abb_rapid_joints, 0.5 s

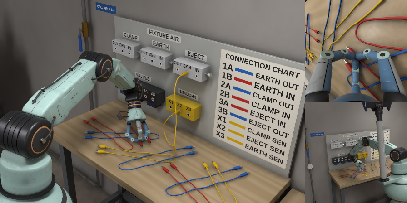R joints -18 65 60 -26 82 -26, 505 74 9, -34 -53 -78, 43 65 -63, 5, tips 0 -10 132, 7 4 133, -13 5 132. Torso joints 280. Base. Camera -397 -860 880, 64 61 -46, 69 -72 0
MoveAbsJ [-18.3,64.5,60.3,-25.7,81.7,-26.4], vmax, fine, tool0;
g_MoveTo 5.0;
Set_thumb [0.0,-9.8,131.5];
Set_index [7.2,4.0,132.9];
Set_middle [-12.5,5.1,132.5];
Set_torso [280.0];
Set_base [0.0,0.0,0.0];

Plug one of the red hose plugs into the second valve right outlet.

MoveAbsJ [-18.4,61.3,61.9,-25.4,83.6,-27.4], vmax, fine, tool0;
g_MoveTo 0.0;
Set_thumb [0.0,-4.1,128.1];
Set_index [-2.1,-1.5,125.1];
Set_middle [-2.3,1.2,126.5];
Set_base [0.1,0.0,0.0];
